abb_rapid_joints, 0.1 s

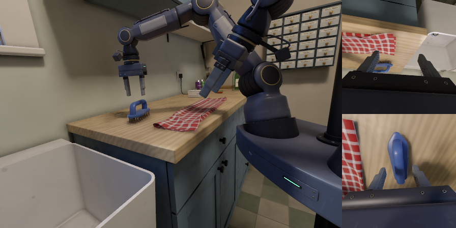R joints 2 28 -18 70 -11 77 101, 512 -391 1040, 0 0 -100, 90 -44 0, 59. L joints -112 22 -60 124 -2 26 14, 299 -82 1054, 44 -37 -82, 64 77 0, 89. Torso joints 501. Camera 473 313 1095, -15 -96 -23, -98 17 -8
T_ROB_R: MoveAbsJ [2.0,27.9,-17.7,70.4,-11.3,77.1,100.5], vmax, fine, tool0;
T_ROB_R: g_MoveTo 59.5;
T_ROB_L: MoveAbsJ [-111.8,22.1,-59.8,124.3,-1.7,25.9,13.7], vmax, fine, tool0;
T_ROB_L: g_MoveTo 88.9;
Set_torso [500.9];

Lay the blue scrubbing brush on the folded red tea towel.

T_ROB_R: MoveAbsJ [2.3,28.0,-17.8,71.0,-11.3,76.2,100.3], vmax, fine, tool0;
T_ROB_L: MoveAbsJ [-111.8,22.1,-59.7,124.3,-1.7,26.0,13.6], vmax, fine, tool0;
